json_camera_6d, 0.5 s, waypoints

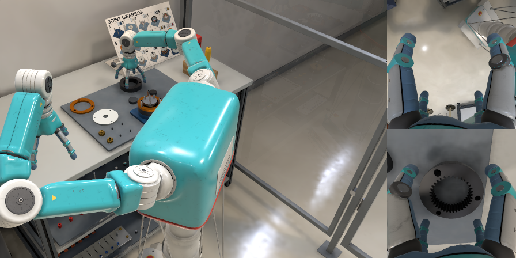R -311 -248 1891, -7 77 64, 13 -63 77, 126, tips 0 -69 123, 70 0 123, 0 70 123, -70 0 123. L -397 54 1057, -6 77 64, 33 -59 74, 126, tips 0 73 123, 73 0 123, 0 -73 123, -73 0 123. Base. Camera 1947, 6 -77 -64
{"right": {"position": [-0.311, -0.248, 1.891], "rotation": [-0.989, -0.133, 0.058, 0.129, -0.629, 0.767], "gripper": 0.126, "thumb": [0.000, -0.069, 0.123], "index": [0.070, 0.000, 0.123], "middle": [0.000, 0.070, 0.123], "ring": [-0.070, 0.000, 0.123]}, "left": {"position": [-0.397, 0.054, 1.057], "rotation": [-0.943, -0.254, 0.215, 0.327, -0.590, 0.738], "gripper": 0.126, "thumb": [0.000, 0.073, 0.123], "index": [0.073, 0.000, 0.123], "middle": [0.000, -0.073, 0.123], "ring": [-0.073, 0.000, 0.123]}, "base": [0.000, 0.000, 0.000]}

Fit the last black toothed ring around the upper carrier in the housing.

{"right": {"position": [-0.315, -0.231, 1.904], "rotation": [-0.990, -0.132, 0.059, 0.129, -0.629, 0.767], "gripper": 0.125, "thumb": [0.000, -0.069, 0.123], "index": [0.070, 0.000, 0.123], "middle": [0.000, 0.070, 0.123], "ring": [-0.069, 0.000, 0.123]}, "left": {"position": [-0.397, 0.054, 1.057], "rotation": [-0.943, -0.255, 0.214, 0.327, -0.590, 0.738], "gripper": 0.126, "thumb": [0.000, 0.073, 0.123], "index": [0.073, 0.000, 0.123], "middle": [0.000, -0.073, 0.123], "ring": [-0.073, 0.000, 0.123]}, "base": [0.000, 0.000, 0.000]}
